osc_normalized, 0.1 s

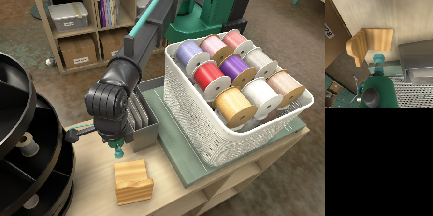R 586 653 920, -3 11 -99, -2 -99 -11, 40. Camera 654 918 1450, -36 -53 -77, -89 45 10

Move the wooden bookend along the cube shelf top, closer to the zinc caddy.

[0.000, 0.000, 0.003, 0.000, 0.000, 0.000, -1.00]
